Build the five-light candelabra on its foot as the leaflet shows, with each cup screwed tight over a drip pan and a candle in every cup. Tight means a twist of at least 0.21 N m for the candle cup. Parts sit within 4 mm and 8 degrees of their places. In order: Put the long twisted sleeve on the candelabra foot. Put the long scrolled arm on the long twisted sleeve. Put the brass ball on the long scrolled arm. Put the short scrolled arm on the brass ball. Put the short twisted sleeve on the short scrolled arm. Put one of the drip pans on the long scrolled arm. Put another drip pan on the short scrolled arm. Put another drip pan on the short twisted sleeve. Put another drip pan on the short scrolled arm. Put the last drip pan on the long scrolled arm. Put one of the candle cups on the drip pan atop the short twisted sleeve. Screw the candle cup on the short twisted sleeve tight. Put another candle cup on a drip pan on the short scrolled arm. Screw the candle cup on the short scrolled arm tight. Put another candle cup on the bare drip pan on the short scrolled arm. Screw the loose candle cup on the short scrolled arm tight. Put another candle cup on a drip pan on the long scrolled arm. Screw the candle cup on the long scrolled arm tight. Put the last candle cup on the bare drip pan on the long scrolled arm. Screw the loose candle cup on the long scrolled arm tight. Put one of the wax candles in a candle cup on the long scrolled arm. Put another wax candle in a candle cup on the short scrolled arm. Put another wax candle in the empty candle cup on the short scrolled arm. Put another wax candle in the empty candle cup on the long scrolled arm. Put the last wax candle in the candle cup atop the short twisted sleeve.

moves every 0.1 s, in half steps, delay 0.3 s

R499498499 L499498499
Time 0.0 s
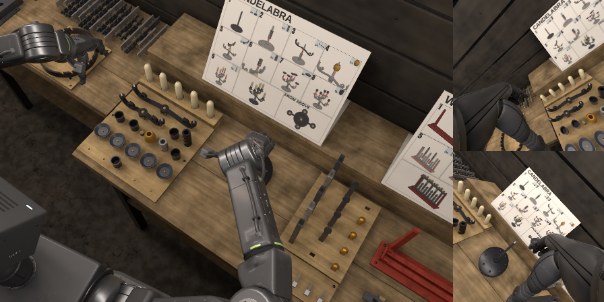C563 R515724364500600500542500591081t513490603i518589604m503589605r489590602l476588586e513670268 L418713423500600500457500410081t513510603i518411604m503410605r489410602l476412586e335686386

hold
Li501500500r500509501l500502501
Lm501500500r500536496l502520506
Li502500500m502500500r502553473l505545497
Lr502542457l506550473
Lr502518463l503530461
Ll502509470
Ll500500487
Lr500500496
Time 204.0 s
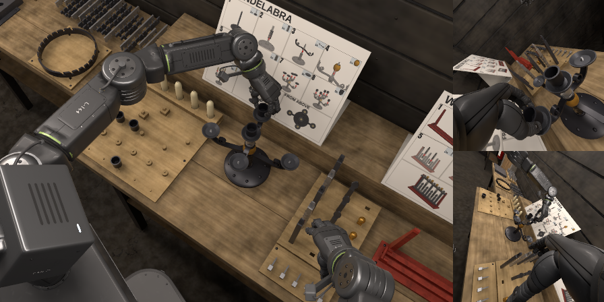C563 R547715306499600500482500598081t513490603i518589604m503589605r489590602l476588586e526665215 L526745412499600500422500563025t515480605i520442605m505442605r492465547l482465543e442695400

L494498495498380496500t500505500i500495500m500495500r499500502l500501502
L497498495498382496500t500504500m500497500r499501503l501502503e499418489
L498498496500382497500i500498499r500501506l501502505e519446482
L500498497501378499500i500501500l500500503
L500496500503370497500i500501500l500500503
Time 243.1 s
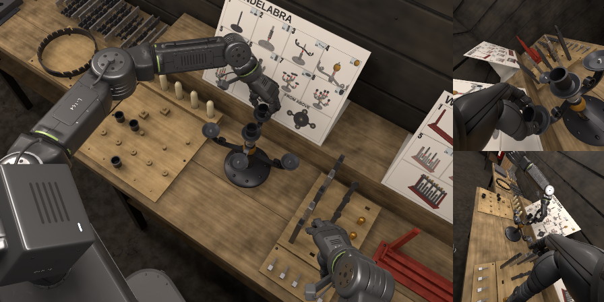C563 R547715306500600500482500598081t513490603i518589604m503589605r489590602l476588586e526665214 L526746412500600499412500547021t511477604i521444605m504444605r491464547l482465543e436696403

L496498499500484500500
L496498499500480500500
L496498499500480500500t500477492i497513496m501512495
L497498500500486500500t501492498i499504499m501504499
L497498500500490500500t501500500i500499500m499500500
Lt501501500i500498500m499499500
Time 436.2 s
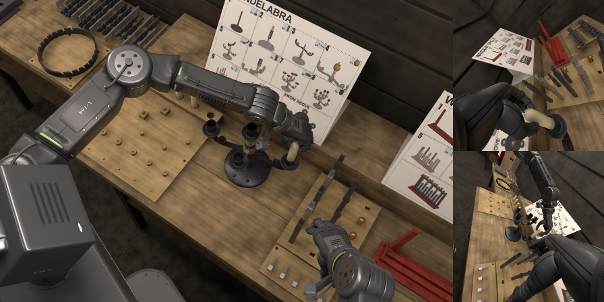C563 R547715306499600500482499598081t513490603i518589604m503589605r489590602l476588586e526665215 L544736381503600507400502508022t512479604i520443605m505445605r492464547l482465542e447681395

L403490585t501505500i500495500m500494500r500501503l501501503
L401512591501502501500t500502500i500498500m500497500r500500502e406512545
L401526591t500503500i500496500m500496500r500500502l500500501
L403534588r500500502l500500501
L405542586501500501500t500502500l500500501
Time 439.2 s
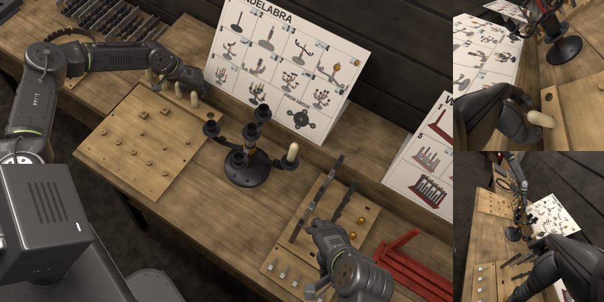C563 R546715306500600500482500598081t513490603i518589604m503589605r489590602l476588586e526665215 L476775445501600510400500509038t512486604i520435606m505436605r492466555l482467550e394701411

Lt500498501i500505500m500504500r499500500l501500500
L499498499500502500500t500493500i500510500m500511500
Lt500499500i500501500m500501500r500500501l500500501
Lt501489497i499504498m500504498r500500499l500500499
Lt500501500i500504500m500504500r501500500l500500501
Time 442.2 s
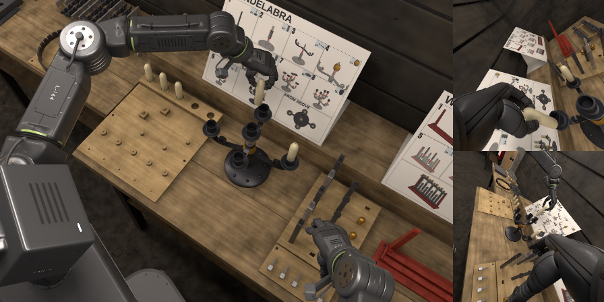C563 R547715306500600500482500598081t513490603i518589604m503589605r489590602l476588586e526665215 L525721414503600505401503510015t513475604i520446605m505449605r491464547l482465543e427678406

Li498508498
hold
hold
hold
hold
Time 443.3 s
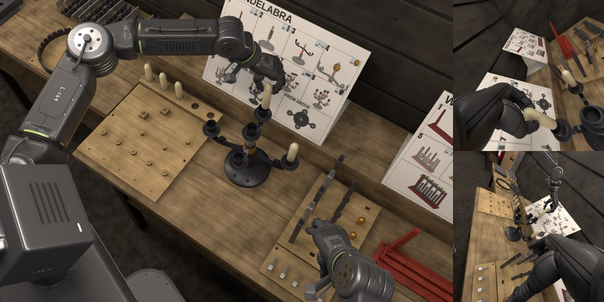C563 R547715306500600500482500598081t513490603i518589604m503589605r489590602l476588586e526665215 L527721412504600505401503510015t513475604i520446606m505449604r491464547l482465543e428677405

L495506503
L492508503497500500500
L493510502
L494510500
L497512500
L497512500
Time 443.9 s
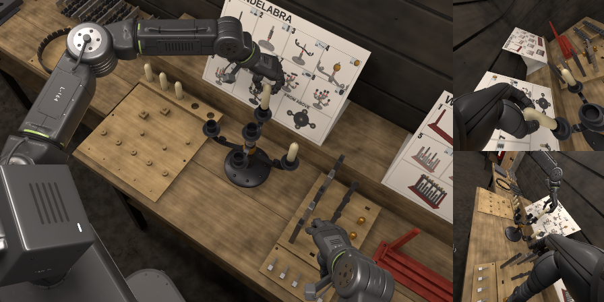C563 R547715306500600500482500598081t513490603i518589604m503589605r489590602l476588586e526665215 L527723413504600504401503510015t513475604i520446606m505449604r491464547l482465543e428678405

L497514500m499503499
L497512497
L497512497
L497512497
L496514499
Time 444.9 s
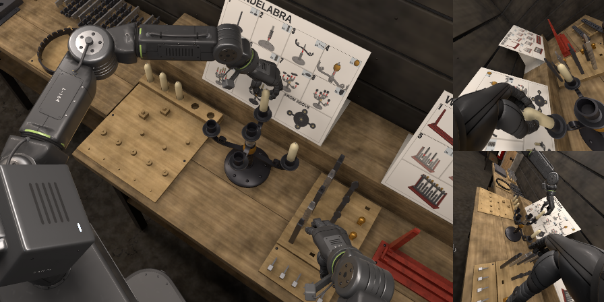C563 R547715306500600500482500598081t513490603i518589604m503589605r489590602l476588586e526665215 L526729413504600504401503510015t513475604i520446606m504449605r491464547l482465543e428681406

hold
Lt501487496i499509497
hold
hold
L497500500500498500500t501494499i499504499m500502500
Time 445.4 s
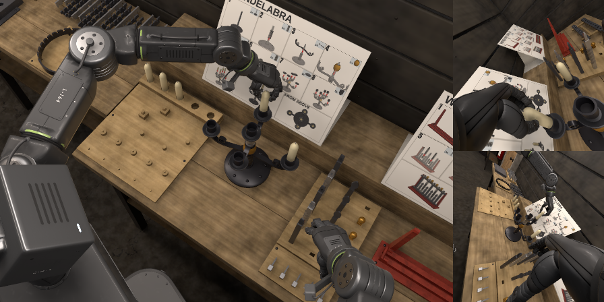C563 R546715306500600500482500598081t513490603i518589604m503589605r489590602l476588586e526665215 L526730413504600504401503510015t513475604i520447606m504449605r491464547l482465543e428682406

Lt501500500i499500500m500499500
Lt500501500i500499500
L496498499500498500500t500501500i500498500m500498500
L496480499t500502500i500498500m500498500
L493458499t500503500i500497500m500497500e498474496
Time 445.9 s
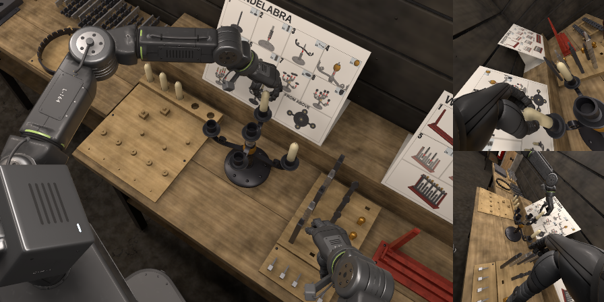C563 R547715306500600500482500598081t513490603i518589604m503589605r489590602l476588586e526665215 L526730413504600504400503509017t513476604i520445606m504448605r491464547l482465543e428682406

L479436506t500508500i500492500m500491500r500500502l500500501e487470499
L460432518503500500500t500501500i500498500m500496500r500501503l500502505e469470505
L433458537t500505500i500495499m501493500r500502506l500501503
L410494554501500501500t500502500i500499499m501497500r500500504
L399530563501500501500t500505500i500496500m501495500r500500503l501500501
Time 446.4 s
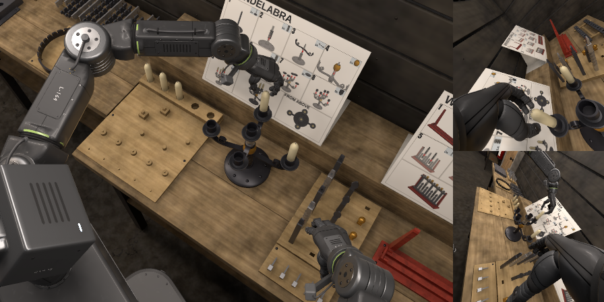C563 R547715306499600500482499598081t513490603i518589604m503589605r489590602l476588586e526665215 L524722414504600505400503509030t513482604i520439606m505441605r491465549l482466545e425677406

L399550566t500502500i500498500m500498500
L402562563503502503500t500503500i500497500m500497500r500500502l500500501e424532513
L404568560l500500501e431530508
L407572559t500502500i500498500l500500501
L409574558501500501500r500500501l500500501
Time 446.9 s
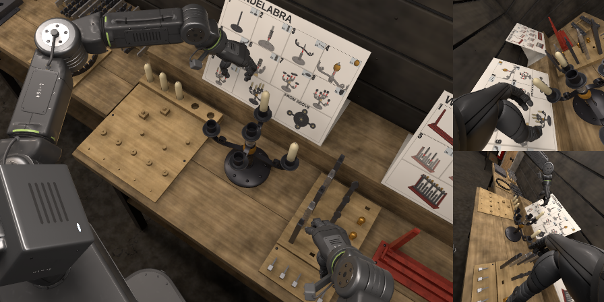C563 R546715306500600500482500598081t513490603i518589604m503589605r489590602l476588586e526665215 L502728429503600507400503509039t512486604i520435605m505435605r491466554l482467548e407682411

L410578556503500503500l500500501
L411580555r500501501
L415582553l501500501
L418584553503500500500
L419586552504500501500
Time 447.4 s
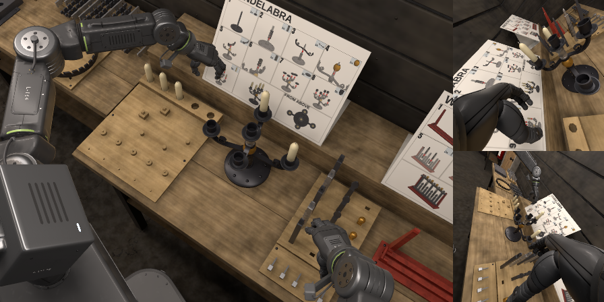C563 R546715306500600500482500598081t513490603i518589604m503589605r489590602l476588586e526665215 L482745442502600508400501510041t512487604i520434605m505434605r491466555l481467549e393690411

L422586549
L436576539
L451562528e499518499
L473538516
L486518506
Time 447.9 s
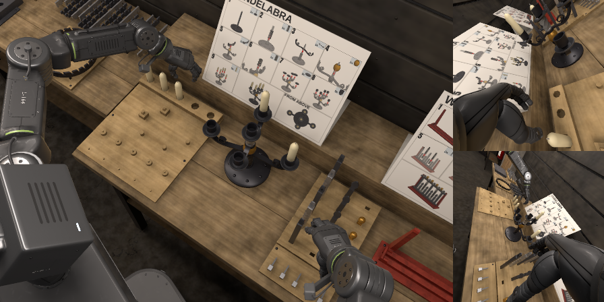C563 R546715306500600500482500598081t513490603i518589604m503589605r489590602l476588586e526665215 L466764453502600510400501510041t512487604i520434605m505434605r491466556l482467550e386697410

hold
hold
hold
hold
hold
L501496496
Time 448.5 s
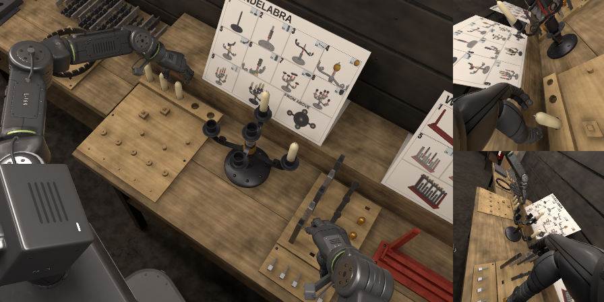C563 R546715306500600500482500598081t513490603i518589604m503589605r489590602l476588586e526665215 L464768454501599510400501510041t512487604i520434605m505434605r491466556l482467550e386698410

hold
hold
L500498497
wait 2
L498508496
L498520496
L498528496
L497530497
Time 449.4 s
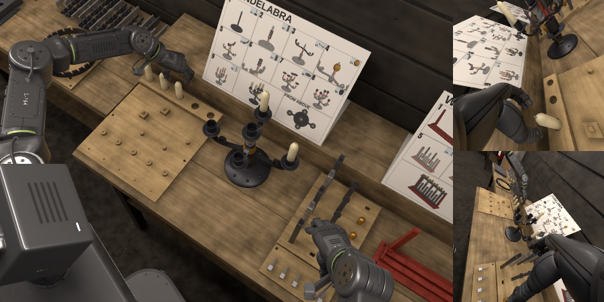C563 R546715306500600500482500598081t513490603i518589604m503589605r489590602l476588586e526665215 L464768454501599510400500510041t512487604i520434605m505434605r491466556l482467550e386698410

L497530497
L498530496t500497500i500503500m500502500
L500520497t500492500i500508500m500508500
Lt500488500i500512500m500511500
Lt500489500i500511500m500511500
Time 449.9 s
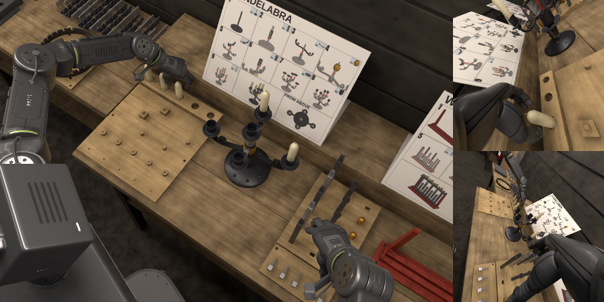C563 R546715306500600500482500598081t513490603i518589604m503589605r489590602l476588586e526665215 L464774454501600510400501510040t512487604i520434605m505434605r491466556l482467550e388701410

L499498499500502500500t500499500i500501500m500501500
Lt501493498i499503499m500503499r500500499l500500499
Lt502486496i499506498m499506498r500500497l500500498
Lt502481494i499510498m499509497
Lt501484494i499510497r500500497l501500498
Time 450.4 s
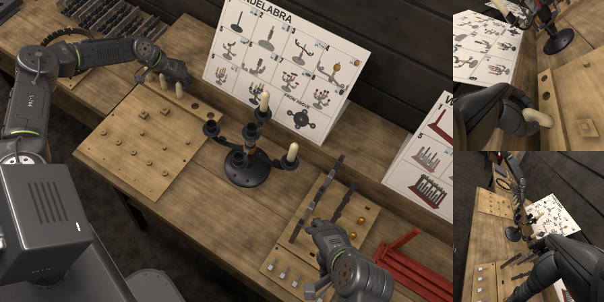C563 R546715306500600500482500598081t513490603i518589604m503589605r489590602l476588586e526665215 L464776454502600510401500510017t513475604i520445605m505445605r491466555l482467549e389702410

Lt501490497i499508498m500505498l501499498
Lr500500498
Lt501490497r500500498l500500498
L499494499r500500498l500500498
L499474499
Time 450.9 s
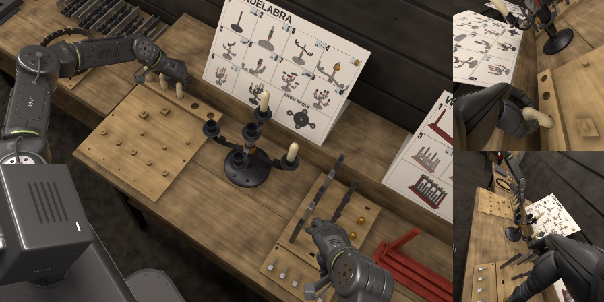C563 R546715306500600500482500598081t513490603i518589604m503589605r489590602l476588586e526665215 L464776454502600510401500511015t513474604i520446605m505447604r492466551l482466546e389702410

L500450497r500499498l500500498
L500430497
L499420492
L510406477
L522396458t501488497r500499499l500499500e480462498
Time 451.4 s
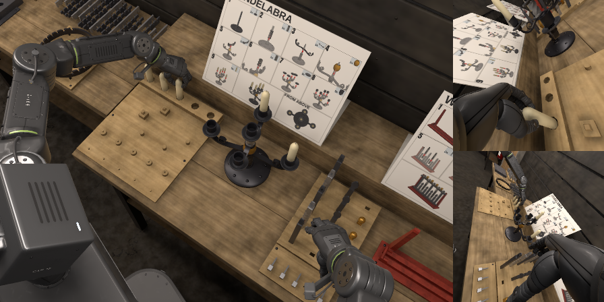C563 R546715306500600500482500598081t513490603i518589604m503589605r489590602l476588586e526665215 L464767454502599510401501510015t513474604i520446605m505447604r492466548l482466543e387699410

Re502496504 L533396436499500499500t501486495i498509497m500506498e481462497
L543402418t501484495e488466495
L551414406496500499500t501484494i498510497m500507497r500499499e500474500
L558422399e511476502
L560432393e520478504
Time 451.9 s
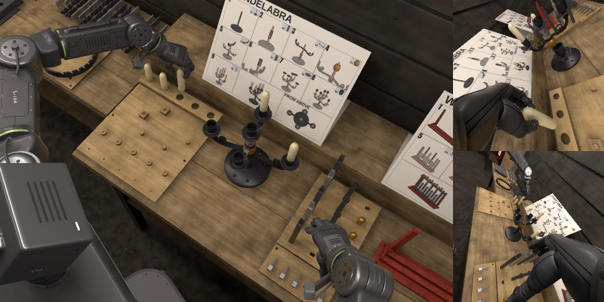C563 R546715306500600500482500598081t513490603i518589604m503589605r489590602l476588586e526664215 L469748444502599510401501510015t512474604i520446605m505447604r492465548l482465543e381692409

L563438390e527476505
L563444387497500497500e534476506
L564448386e547474507
L562454384e556472507
L564456386496500499500e564472506
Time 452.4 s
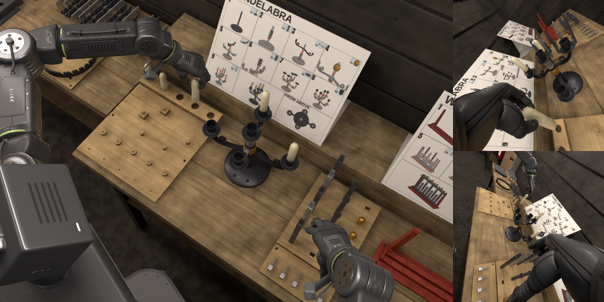C563 R546715306500600500482500598081t513490603i518589604m503589605r489590602l476588586e526665215 L484732419503600508401502510014t512473604i520446605m505447604r492464547l482465543e385687410

L564460386e572468503
L565462384e581466499
L565466381497500497500e589462493
L564472383
L553482398
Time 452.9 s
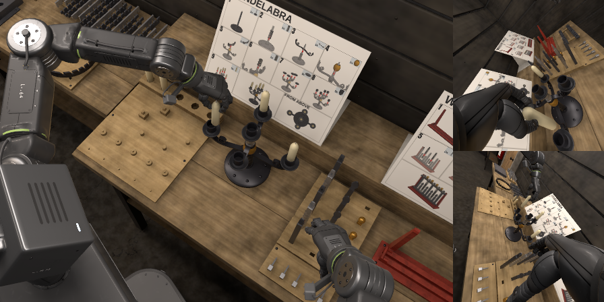C563 R547715306500600500482500598081t513490603i518589604m503589605r489590602l476588586e526665215 L498723394503600506401502510014t512473604i520446605m505447604r492464547l482465543e399680411

L542492420
L524498452
L509500478t501490498i499508498m500504499
hold
Lt501490497
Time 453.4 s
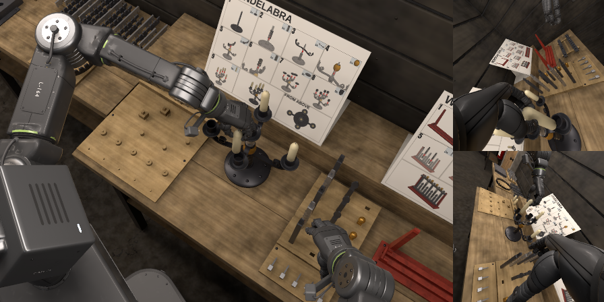C563 R547715306500600500482500598081t513490603i518589604m503589605r489590602l476588586e526665215 L508721376504600506401503510014t512473604i520446605m505447604r492464547l482465543e415674408

Li499507498
hold
hold
L497500500
L496500502
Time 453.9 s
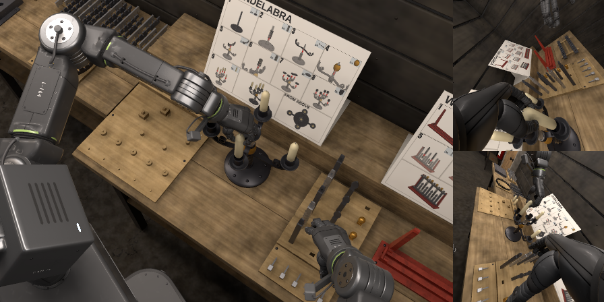C563 R547715306500600500482500598081t513490603i518589604m503589605r489590602l476588586e526665215 L508721375504600505401503510015t512474604i520446605m505448605r492464547l482465543e416674408

hold
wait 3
L499504501
L499508501
L497512503497500500500
L499514501
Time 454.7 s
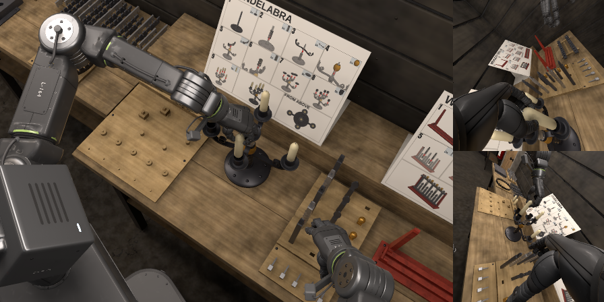C563 R547715306500600500482500598081t513490603i518589604m503589605r489590602l476588586e526665215 L508721375504600505401503510015t512474604i520446605m505448605r492464547l482465543e416675408

L497514500
L497514500
L496512499
L499512499
L499512499
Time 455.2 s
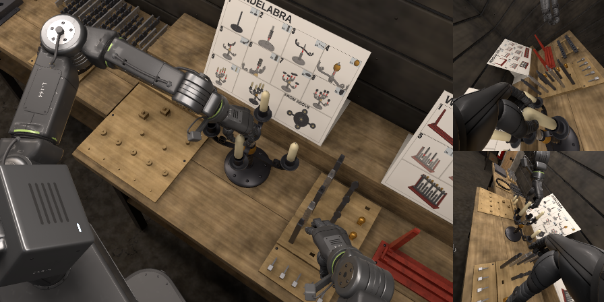C563 R547715306500600500482500598081t513490603i518589604m503589605r489590602l476588586e526665215 L509724376504600504401503510015t512474604i520446605m505448605r492464547l482465543e416676409

L497514500
L497514500
L496514499
L499514499
L497512500
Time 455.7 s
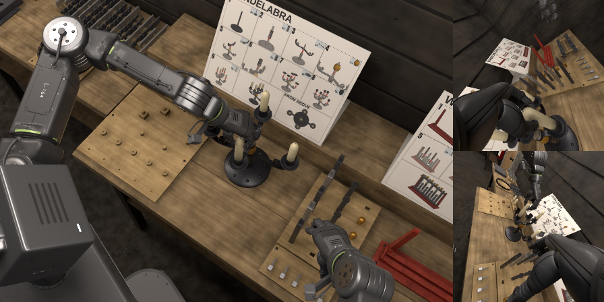C563 R547715306500600500482500598081t513490603i518589604m503589605r489590602l476588586e526665215 L508727376504600504401503510015t512474604i520446605m505448605r492464547l482465543e416678409

L497512500
L497510500
hold
hold
L497498500t502486496i498509497m500505498
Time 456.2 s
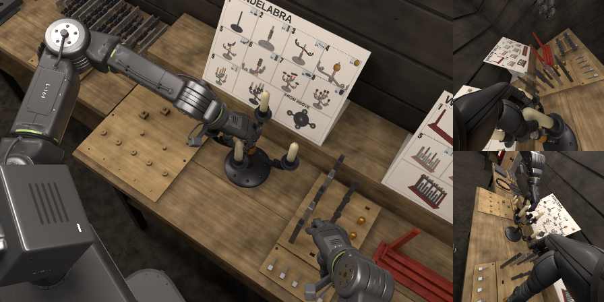C563 R547715306500600500482500598081t513490603i518589604m503589605r489590602l476588586e526665215 L508730376504600504401503510015t512474604i520446605m505448605r492464547l482465543e416679409

hold
hold
hold
hold
hold
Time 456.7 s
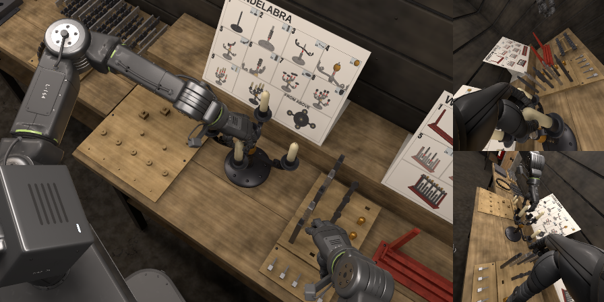C563 R547715306500600500482500598081t513490603i518589604m503589605r489590602l476588586e526665215 L508730376504600504401503510015t512474604i519446605m505448605r492464547l482465543e416679409

Lt501492498i499506498m500503499
L499500499500498500500t500499500i500501500m500501500
Lt500501500i500499500m500499500
L497496500t500501500i500498500m500498500
L496478499t500501500i500498500m500497500
L493458502t500502500i500498500m500497500
L481444518500502500500t500507500i500493500m500493500r500500501l500500501
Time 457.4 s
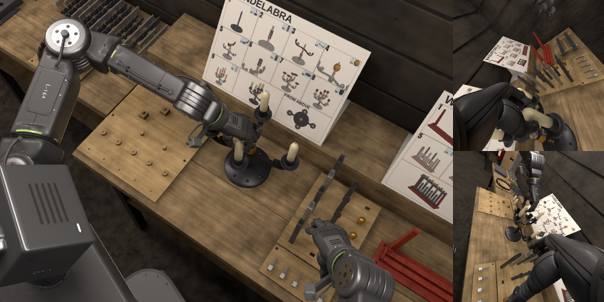C563 R547715306500600500482500598081t513490603i518589604m503589605r489590602l476588586e526665215 L508730376504600504400503509018t512476604i519445605m505447605r492464547l482465543e416679409

L467444540500504500500t501503500i500498500m500498500r500501503l501502503
L447466568499506501500t501506500i500495500m500494500r500503504l501502504
L433494590499508501500t501502500i500499500m501497500r500501505l500501502
L427518601499510501500t500505500i500496500m501495500l500500501e414528507
L427532604499510501500t500502500i500498500m500498500r500500503l500500501
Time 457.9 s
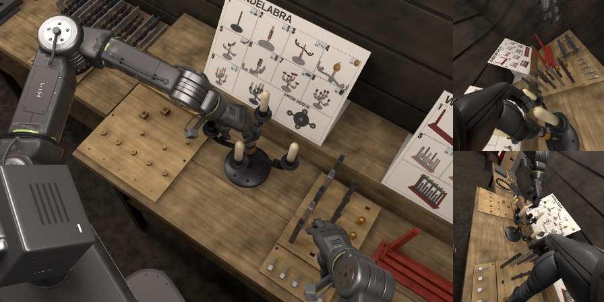C563 R547715306499600500482499598081t513490603i518589604m503589605r489590602l476588586e526665215 L505721380504600504401503510028t512481604i519440605m505441605r492465549l482466545e409677410

L430540603499510501500t500503500i500497500m500497500
L431546602499508501500t500502500r500500502l500500501
L431550599499508501500t500502500l500500501
L431552599500508503500t500502500i500499500m500499500l500500501
L432554598500510503500l500500501
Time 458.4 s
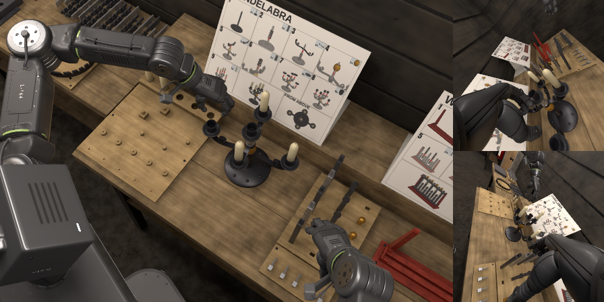C563 R546715306500600500482499598081t513490603i518589604m503589605r489590602l476588586e526665215 L489727405503600502402503518039t512486604i520435605m505435605r492466554l482467547e391685411

L432554598500510503500l500500502e471518493
L433558596499510501500e480516496
L433560593500510500500e491516498
L435562592501508501500
L436562593501508501500
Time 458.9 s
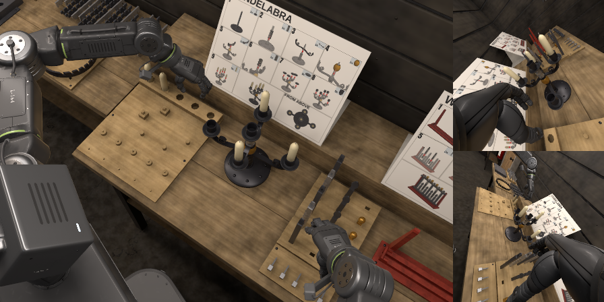C563 R546715306500600500482500598081t513490603i518589604m503589605r489590602l476588586e526665215 L476738425502600501403502524041t512488604i520434605m505434605r492466555l482467549e382690409

L439564593500508503500
L439568593500510503500
L439570590500510503500
L440570586501508501500
L452562572
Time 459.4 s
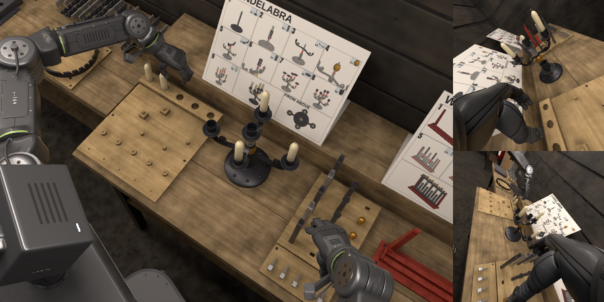C563 R546715306500600500482500598081t513490603i518589604m503589605r489590602l476588586e526665215 L462752446501600499405501531041t512488604i520434605m505434605r492466555l482467550e384695410

L465552552
L482534529
hold
hold
hold
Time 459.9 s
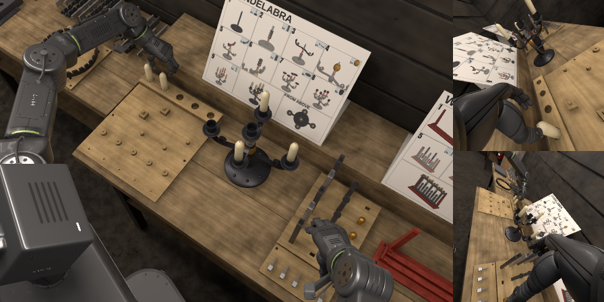C563 R546715306500600500482500598081t513490603i518589604m503589605r489590602l476588586e526665215 L451766462501600499406501535041t512488604i520434605m505434605r492466555l482467550e396703411

hold
hold
hold
L498498496
L500496494
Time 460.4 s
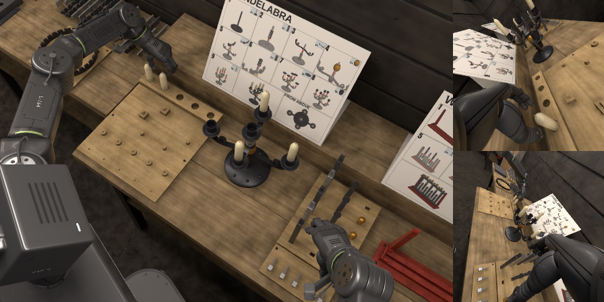C563 R546715306500600500482500598081t513490603i518589604m503589605r489590602l476588586e526665215 L451768463500600500406500535041t512488604i520434605m505434605r492466555l482467550e397704411

hold
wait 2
L500510497
L500522494
L498528496
L498530496
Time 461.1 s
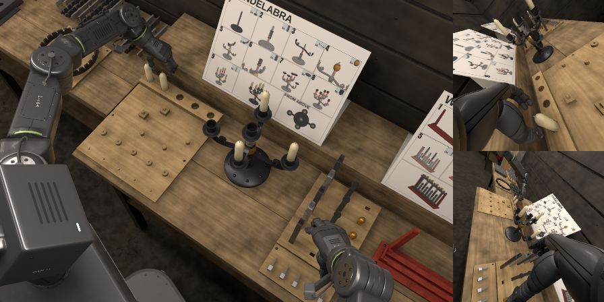C563 R546715306500600500482500598081t513490603i518589604m503589605r489590602l476588586e526665215 L451767463500600500406500535041t512488604i520434605m505434605r492466555l482467550e397704411

L499530499
L500528497t500497500i500503500m500502500
L500520497500500500500t500491500i500508500m500508500
Lt500488500i500512500m500511500
L499502499500502500500t500489500i500512500m500512500
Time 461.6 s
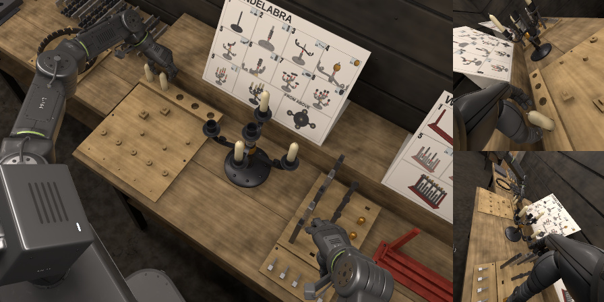C563 R546715306500600500482500598081t513490603i518589604m503589605r489590602l476588586e526665215 L451774463500600500406500535041t512488604i520434605m505434605r492466555l482467550e400708410

Lt500498500i500502500m500501500
Lt501492498i500504499m500503499r500500499l501500499
L500498497500502500500t502485495i499507497m500505497r500500497l501500498
Lt502482494i499510497m499508497
Lt502485495l501500498
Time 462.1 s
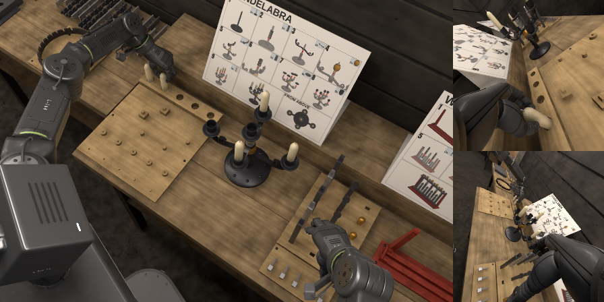C563 R546715306500600500482500598081t513490603i518589604m503589605r489590602l476588586e526665215 L451776463501600499407501536020t512477605i520445606m505445605r492466555l482467550e402709410

Lt502487496i498511497m500505499r500500498l500500498
Lt502490497i498510497m500503499r500500498l500500498
Lr500500498l500500498
L497494497i499509497m500502499r500500498
L497476497r500500498l500499498e493478502
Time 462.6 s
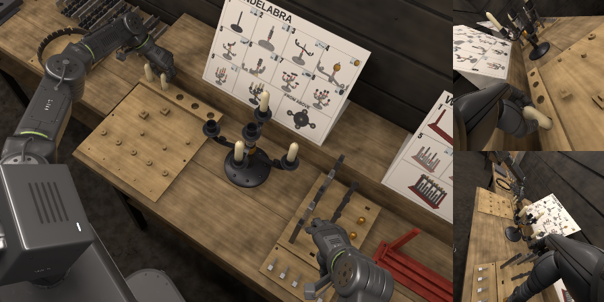C563 R546715306500600500482500598081t513490603i518589604m503589605r489590602l476588586e526665215 L451776463501600499407501536014t512474604i520446606m505448604r492466552l482467547e403709410

L498454496e479466506
L500436494r500499498l500499498
L502426489
L519420469499502499500
L538416445
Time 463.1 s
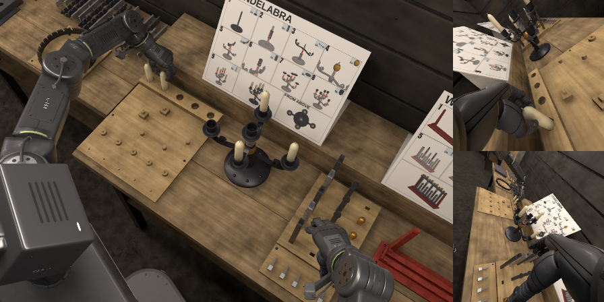C563 R546715306500600500482500598081t513490603i518589604m503589605r489590602l476588586e526665215 L451770463500600500407500536015t512474604i521446605m505448604r492466549l482466544e399704411

L554418425499504499500t502488496i498509497m500503499r499499499l500499500
L561424410t502486496i498510497m500504499
L567432404499504499500t502485495i498511496e476470497
L568438400500504497500t502484494i498512496m500505498r500499500e486474501
L569442398497504497500e499478499
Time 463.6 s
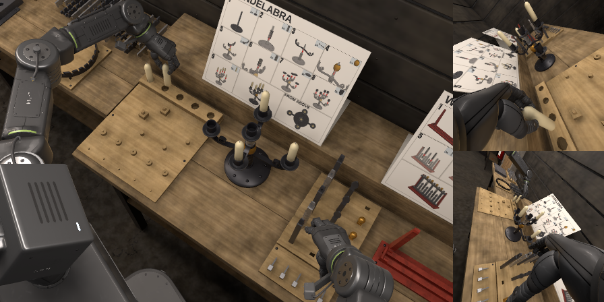C563 R546715306500600500482500598081t513490603i518589604m503589605r489590602l476588586e526665215 L458755454501600499407501538014t512474604i520446605m505448604r492465547l482465543e388696411

L570446397497504497500t503484495e511480502
L572448395497504497500
L572452395499506499500
L572456395
L570462399499504499500
